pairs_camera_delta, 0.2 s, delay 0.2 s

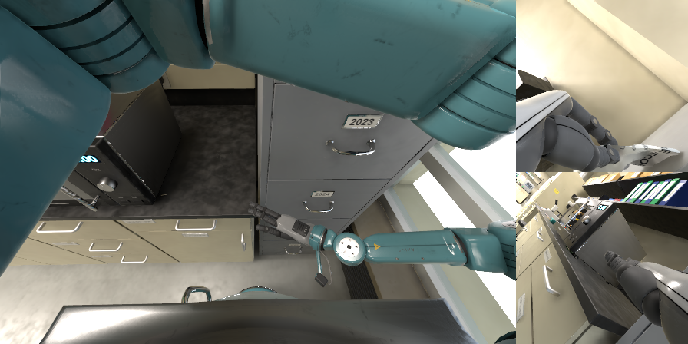R 41 179 544, -49 29 82, -70 -69 -17, 27, tips 55 105 74, 27 143 97, 5 150 106. L 177 -220 263, 3 -32 95, -2 95 32, 0, tips 17 -39 125, 23 -51 126, 7 -45 63. Camera 1449, 0 -63 -78

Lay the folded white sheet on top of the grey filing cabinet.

R: position x=+0 y=+0 z=+0 index index_x=+0 index_y=-1 index_z=+1 middle middle_x=+0 middle_y=+3 middle_z=-4 | L: position x=-28 y=-39 z=+17 rotation rx=+0.0 ry=+1.9 rz=+2.3 thumb thumb_x=+0 thumb_y=-19 thumb_z=-7 index index_x=-3 index_y=+16 index_z=-7 middle middle_x=+0 middle_y=+0 middle_z=+0
